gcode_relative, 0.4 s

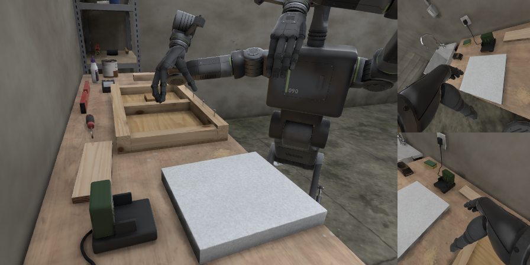R 471 -332 216, 7 40 -91, 88 -45 -13, 96, tips 15 -12 123, 21 106 124, 4 106 125, -13 107 122, -28 104 102. L 433 -63 309, 0 0 -100, -100 0 0, 96, tips 15 12 123, 21 -106 124, 4 -106 125, -13 -107 122, -28 -104 102. Camera 1122 49 426, -82 -39 -41, -44 90 3

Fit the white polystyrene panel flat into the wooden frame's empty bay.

T1 G91 G1 X1.9 Y4.1 Z1.5 A-0.2 B0.2 C-0.5 S96.0
